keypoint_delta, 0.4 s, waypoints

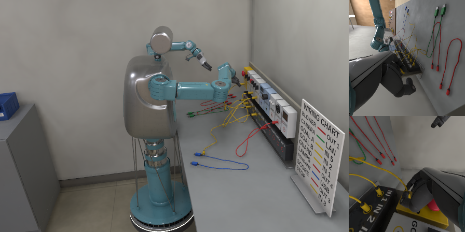R 356 745 1899, 67 74 6, -9 -1 100, 0, tips 18 36 106, 19 56 108, 7 44 74. L 194 692 2103, 67 74 6, -8 0 100, 11, tips 18 -28 106, 17 -66 108, 7 -43 74. Base. Camera 921, -4 44 90, 100 9 0

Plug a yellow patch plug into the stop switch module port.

R502500500500500500500500500t500505497i501492497m500500500 L500500500499500504500500495t500500500i500500500m500500500 B500500500
